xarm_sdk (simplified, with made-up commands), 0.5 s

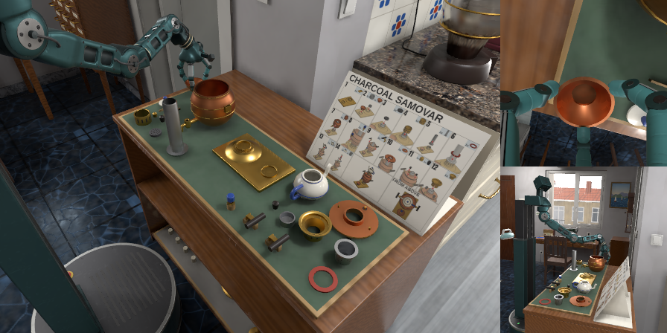R 635 236 76, 0 0 -100, -98 18 0, 68, tips 0 -42 152, 37 21 152, -37 22 152. Base. Camera -19 -886 778, 48 57 -67, 77 -64 0
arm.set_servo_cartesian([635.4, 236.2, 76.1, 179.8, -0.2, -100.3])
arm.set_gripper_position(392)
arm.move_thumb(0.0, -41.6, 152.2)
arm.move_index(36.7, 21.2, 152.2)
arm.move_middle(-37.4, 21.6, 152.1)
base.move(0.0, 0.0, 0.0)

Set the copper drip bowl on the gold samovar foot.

arm.set_servo_cartesian([670.2, 173.3, 130.0, 179.7, -0.7, -114.2])
arm.set_gripper_position(307)
arm.move_thumb(0.0, -34.9, 151.1)
arm.move_index(28.3, 16.5, 150.4)
arm.move_middle(-27.9, 16.5, 150.0)
